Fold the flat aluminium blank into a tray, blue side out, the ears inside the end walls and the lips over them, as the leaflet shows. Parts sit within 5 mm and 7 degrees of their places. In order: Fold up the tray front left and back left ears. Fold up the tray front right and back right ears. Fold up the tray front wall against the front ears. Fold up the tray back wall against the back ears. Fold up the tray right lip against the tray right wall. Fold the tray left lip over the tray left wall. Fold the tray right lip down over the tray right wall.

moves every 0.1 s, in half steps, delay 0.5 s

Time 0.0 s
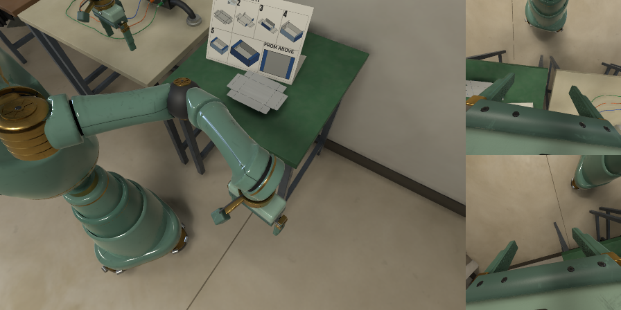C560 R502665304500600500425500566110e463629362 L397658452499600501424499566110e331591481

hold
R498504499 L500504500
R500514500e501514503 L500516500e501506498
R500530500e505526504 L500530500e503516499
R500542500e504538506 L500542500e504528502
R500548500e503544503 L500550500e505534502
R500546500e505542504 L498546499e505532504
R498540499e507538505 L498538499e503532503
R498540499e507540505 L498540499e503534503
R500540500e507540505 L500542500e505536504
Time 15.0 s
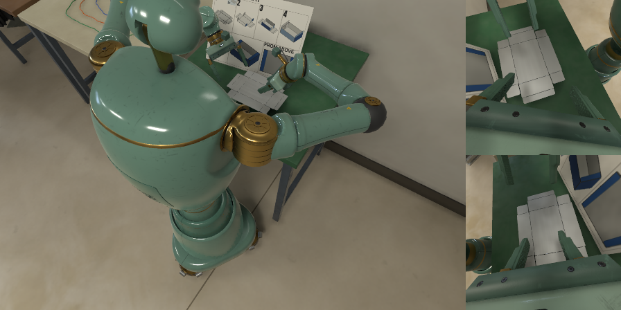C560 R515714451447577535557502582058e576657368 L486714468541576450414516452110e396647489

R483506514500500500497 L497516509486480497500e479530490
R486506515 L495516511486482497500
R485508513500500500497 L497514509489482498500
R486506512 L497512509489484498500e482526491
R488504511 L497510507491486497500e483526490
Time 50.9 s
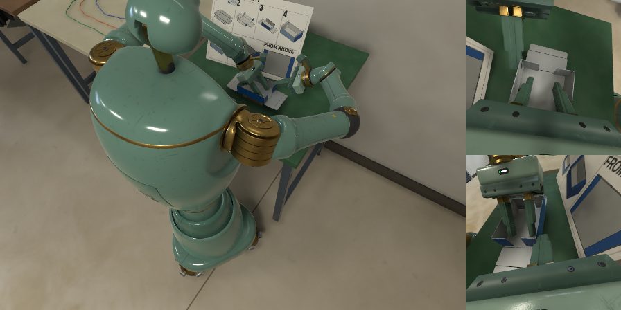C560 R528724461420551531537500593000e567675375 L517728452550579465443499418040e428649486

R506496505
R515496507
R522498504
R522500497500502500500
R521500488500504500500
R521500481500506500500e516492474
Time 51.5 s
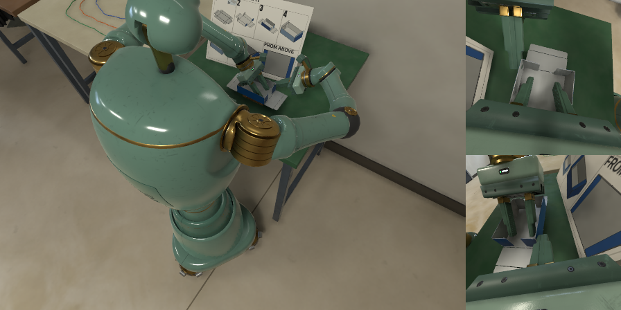C560 R528724461420551531536500593000e567675375 L517728452550579465443499418040e428649486

R522500475500508500514
R522500468500510500509
R518502463500512500510
R512502455500512500500
R508504445498514501518
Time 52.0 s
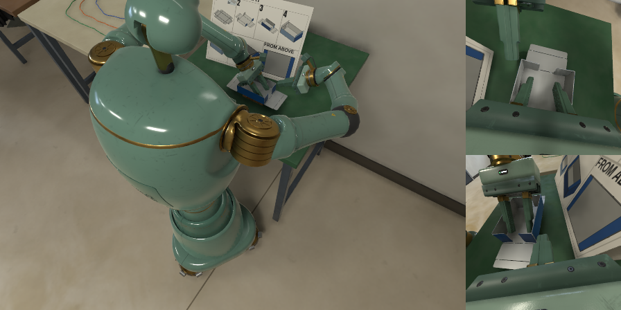C560 R532724460420550532537500593000e568675375 L517728452550579465443499418040e428649486

R506504445498514501500
R503504452501512502507
R501502463501510502500
R499504471500508500500
R499512484
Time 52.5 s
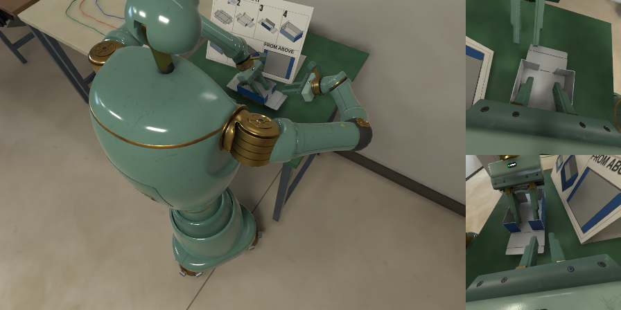C560 R537724451423550540546500589023e573673361 L517728452550579465443499418040e428649486

R498518494500502500500
R498526501
R501530502500502500500
R501528502
R498522501
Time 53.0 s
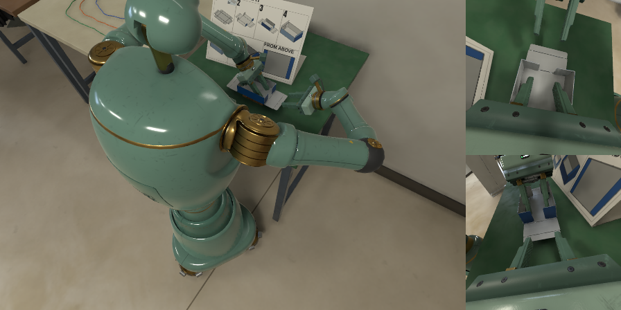C560 R537724439428550548556500583045e576672345 L517728452550579465443499418040e428649486

R493514505
R489508508
R482504513
R481500515
R488500511
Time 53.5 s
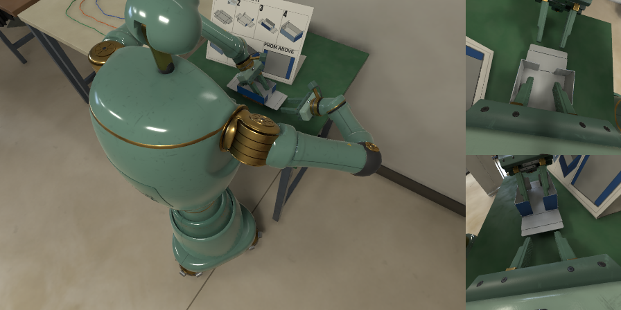C560 R537731438429550549557500582045e575676345 L517728452550579465443499418040e428649486

hold
hold
hold
R499496503
R499492503
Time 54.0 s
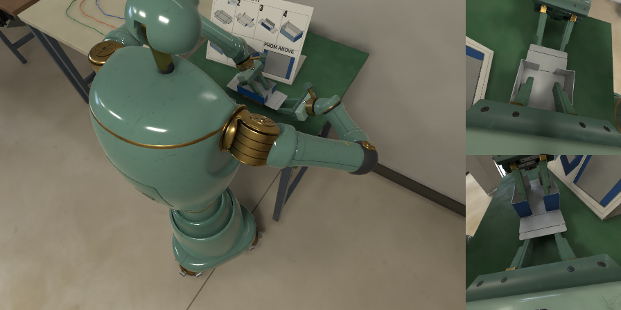C560 R533733441429550549557500582045e574677347 L517728452550579465443499418040e428649486

R498486504
R498482504
R496480505
R496478508
R494478509
R494478509
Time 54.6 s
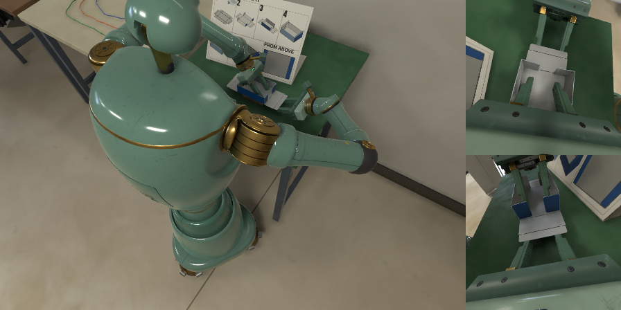C560 R533733441429551549557500582045e574677348 L517728452550579465443499418040e428649486

R491480508
R490480510
R490482510
R487482509
R487484509
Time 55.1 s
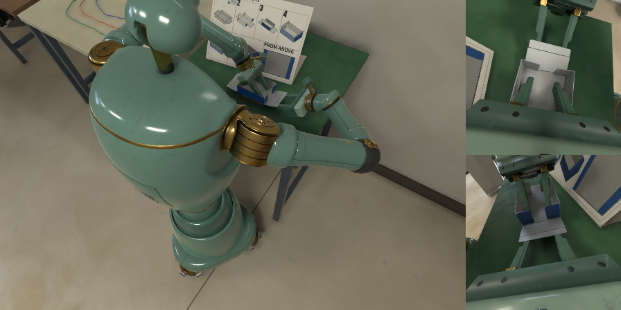C560 R532728442429551549557500582045e575675347 L517728452550579465443499418040e428649486

R487486509
R485486510
R484486511
R484488511
R484490511
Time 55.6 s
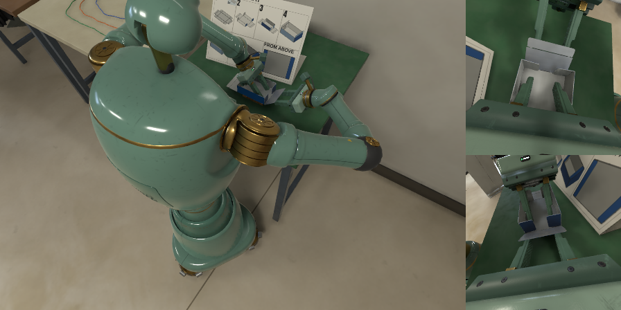C560 R530724443429551549557500582045e575673348 L517728452550579465443499418040e428649486

R484492511e501496512
R486494512e499496513
R488494511e498500511
R490496510e498502508
R491496508
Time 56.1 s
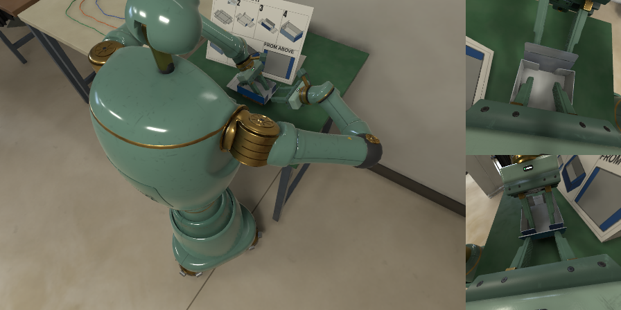C560 R526722445429551549557500582045e575673350 L517728452550579465443499418040e428649486

R493496507
hold
hold
hold
R504494499 L499514498
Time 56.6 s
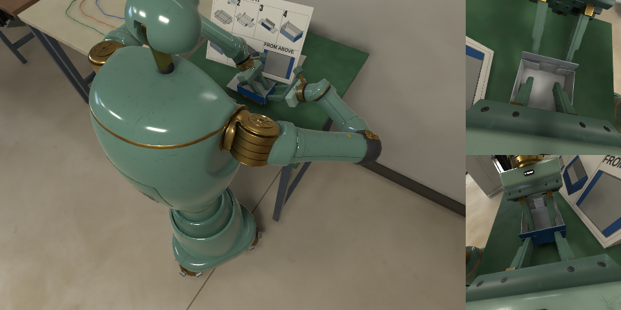C560 R524721447429551549557500582045e575672352 L517728452550579465443499418040e428649486

R511490495 L499508498
R513490491498500501500 L499500498
R512486492497500499500 L497492499
R505482497497500495500 L492480503499500498500
R500478500495500493496 L488470508498500497500
R497472499494500492500 L480466514497500495500
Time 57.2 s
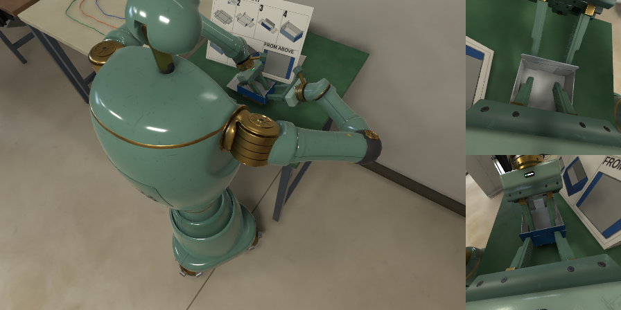C560 R524720447429551549557500582045e575672352 L517728452549579465443499418040e428649486

R497470499494500492497 L472464519494500492500
R496472501493500490500 L467468523493500490500
R492478503492500488500 L465476524493500490500
R484484509492500489500 L465482527492500489500
R476492514491500487500 L461486527492502489504
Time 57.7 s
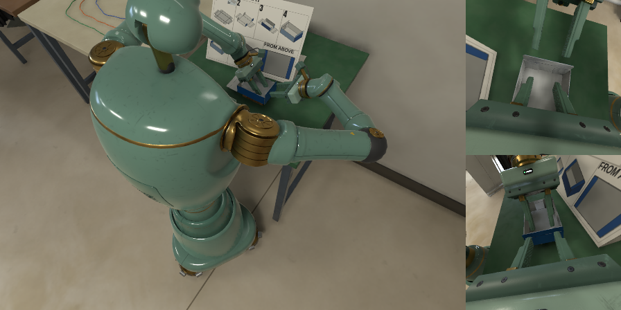C560 R526716446431554548557501582041e577668351 L515724454550579464443499418040e426647486

R467496523491500487500 L456490531491502487500
R462498526491500487500 L451494531488500486500
R462504526491500487500 L450496530489500488500
R466508524491500487500 L452496529492500489500
R467512523492500489500e484480555 L456502528492500489500
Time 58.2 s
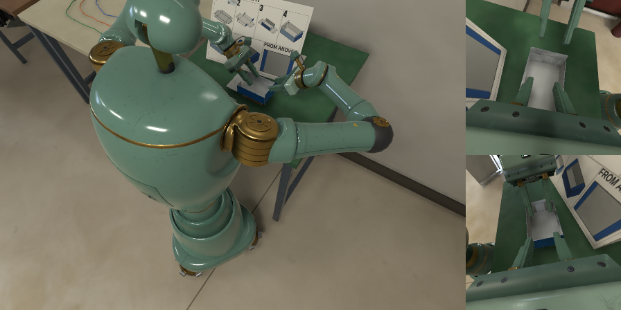C560 R523710447437564544558501582040e579661354 L506717460557571460443500418042e410649489

R467518523492500489500 L459508529492500489500
R467522523492500489500 L461514527493500490500
R469526522495500489500 L462516526494500492500
R472526519497500492500 L468520520495500493500
R475528517497500495500 L474522515497500495500
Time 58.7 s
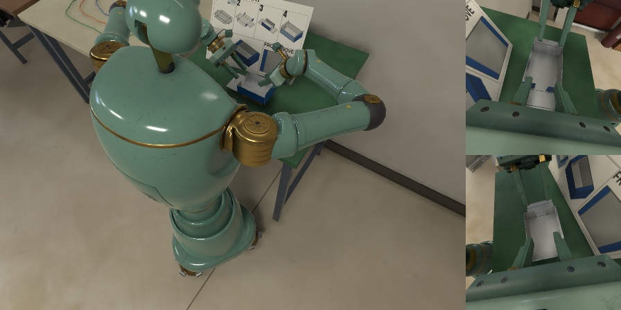C560 R514711454445575538557501582040e576656368 L493715469565561454442499418044e391658487

R480526514497500495500 L480526514498500497500e488530486
R484526511 L485526510498500497500e491536484
R486528507499500498500 L489530505e496530488
R486528505499500498500 L494528502499500498500e502524492
R492516503 L498518501e501516494
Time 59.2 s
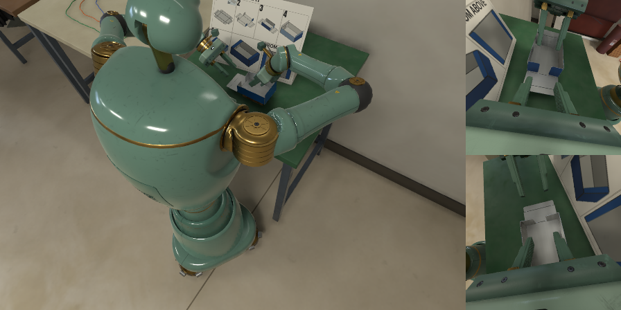C560 R506718460452581533557500582040e570654382 L484719475569553451442500418044e380664484

R497504499
hold
hold
hold
hold
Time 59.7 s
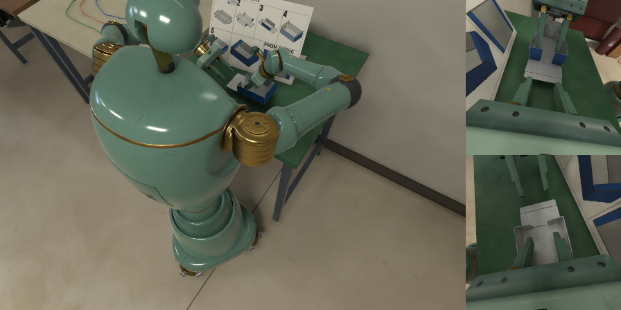C560 R501725463454583531557501582040e566657388 L481727478570550450442500418044e378672480

L499498498
R499498498
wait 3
R497504499 L499510498
R496508501 L498520497
R496510501 L499522496
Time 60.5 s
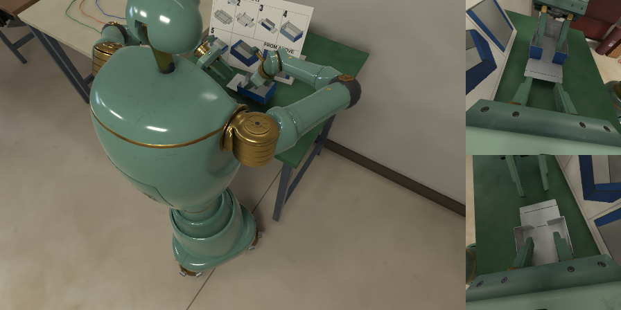C560 R501725463454583532557501582040e565658388 L481727478570550450442500418044e379673480

R496510501 L501518494
R498508501 L503516493
R500506500 L504512495
R500506500 L505508497
R499508498 L505504494
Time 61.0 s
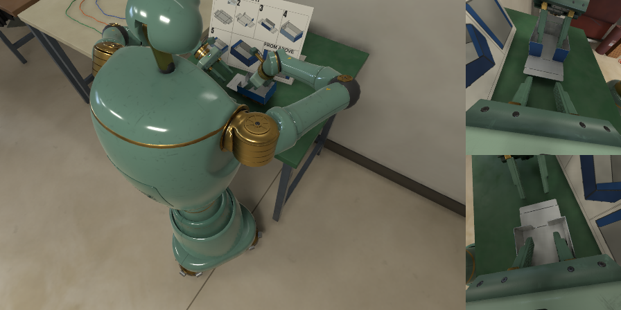C560 R501726463454583532557500582040e565658388 L480730477570550450442500418044e379674480

R499512498 L509504492
R499514498 L511504492
R499518498 L513502494
R497520499 L511500492
hold
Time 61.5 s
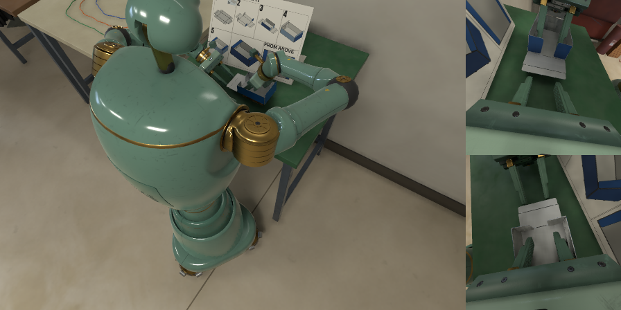C560 R500728463454583532557500582040e565659389 L481733476571550450442500418044e380676479

L503500501
hold
hold
hold
hold
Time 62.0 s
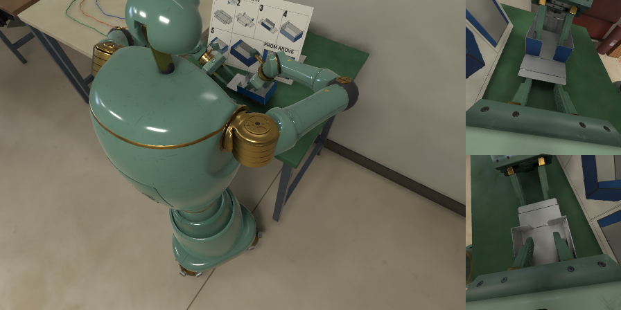C560 R500728463453582532557500582040e565660389 L484734473570550450442500418044e382677479

hold
L499500503
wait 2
L501500502
hold
L501498502
L501494502
L499490503
L501484502
L503480501
L504480499
L504480499
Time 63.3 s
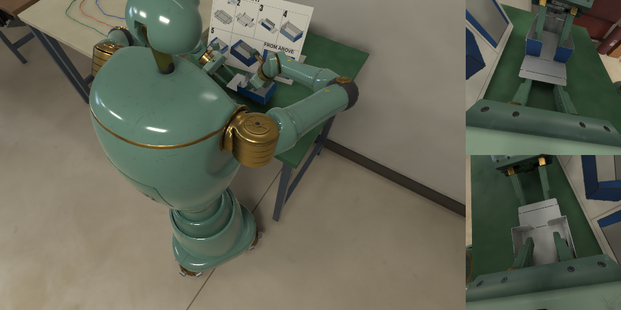C560 R500728463453582532557500582040e565660389 L484733474570550450442500418044e383677479

L506480498
L508480497
L511480495
R499520498 L511482492
L512486492
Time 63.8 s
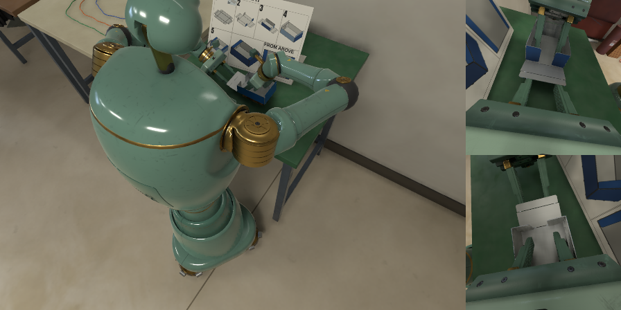C560 R500728463453582532557500582040e565660389 L485730474570551450442500418044e382675480

L513486491
L516486491
L515488490
L515490490
L515492490
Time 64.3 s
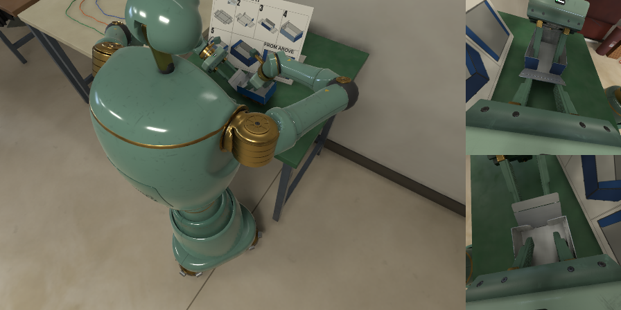C560 R500728463453582532557500582040e565660389 L487725472570551450442500418044e382673481

L516494489
L516496489
L516498489
L516498489
L513500491
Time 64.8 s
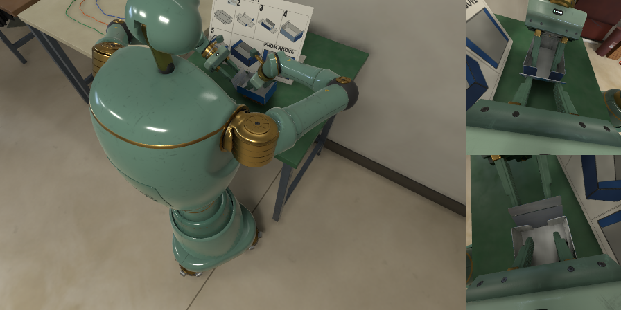C560 R500728463453582532557500582040e565660388 L490722470570551450442500418044e383672482

L510500493
hold
L505500497
L505500497
hold
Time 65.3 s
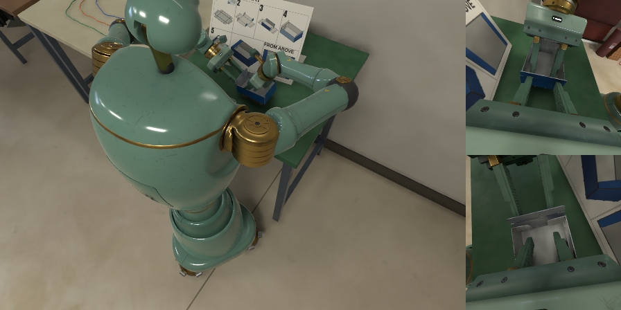C560 R500728463453582532557500582040e565660388 L493721468571550450442500418044e386672483

hold
hold
L497498502
L492494506
L493490507499500503500
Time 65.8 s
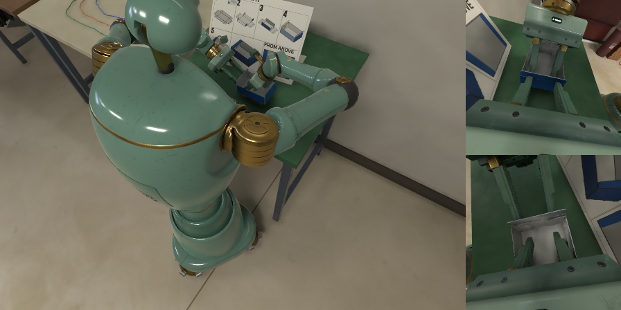C560 R500728463453582532557500582040e565660388 L494721468570551450442500418044e386672483

L499482506
L504480502502500503500
L506480498503500505500
L508486497
L509494499502500503500
L510498498
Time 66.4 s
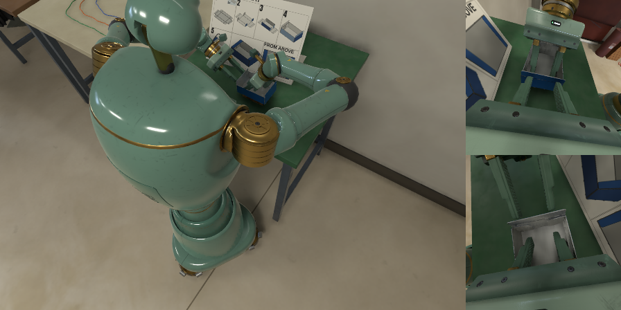C560 R500728463453582532557500582040e565660388 L493719469570551450442499418044e385671483

L511496495
L510500493501500502500
L508502494
L508504494502500503500
L513504494502500503500
